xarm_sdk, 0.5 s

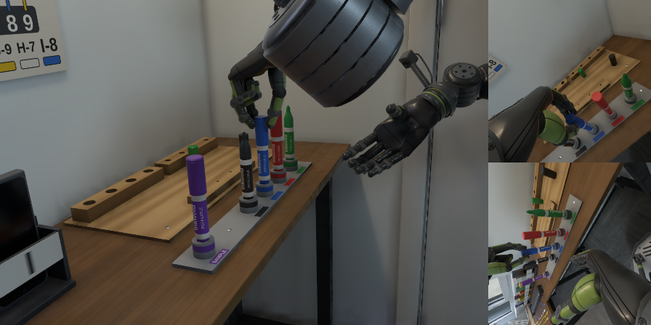R 233 114 843, -6 100 8, 61 10 -79, 96, tips 15 -12 123, 21 106 124, 4 106 125, -13 107 122, -28 104 102. L 358 243 880, 2 -1 -100, -97 -23 -1, 14, tips 15 -32 124, 24 -61 125, 7 -61 125, -10 -42 56, -22 -42 51. Camera -161 775 1045, 70 -65 -30, -70 -71 -6
right.set_servo_cartesian([232.6, 113.9, 842.9, -84.4, -37.7, 0.0])
right.set_gripper_position(850)
right.move_thumb(15.0, -12.0, 123.1)
right.move_index(21.1, 105.7, 124.2)
right.move_middle(4.0, 106.2, 125.3)
right.move_ring(-12.5, 106.7, 121.6)
right.move_little(-28.1, 104.4, 102.2)
left.set_servo_cartesian([358.4, 243.1, 880.1, -179.3, -0.9, -76.6])
left.set_gripper_position(125)
left.move_thumb(15.4, -32.2, 124.1)
left.move_index(24.2, -61.4, 125.1)
left.move_middle(6.6, -61.3, 124.8)
left.move_ring(-9.8, -42.4, 55.7)
left.move_little(-22.1, -41.8, 50.7)

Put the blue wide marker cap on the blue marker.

right.set_servo_cartesian([232.5, 113.8, 842.9, -84.4, -37.7, 0.0])
right.move_thumb(14.9, -11.9, 123.1)
left.set_servo_cartesian([358.7, 243.4, 875.8, -179.3, -0.9, -76.6])
left.set_gripper_position(0)
left.move_thumb(17.7, -48.5, 119.0)
left.move_index(22.5, -53.0, 122.3)
left.move_middle(6.2, -53.8, 122.0)
left.move_ring(-9.9, -42.3, 55.9)
left.move_little(-21.6, -41.4, 51.1)
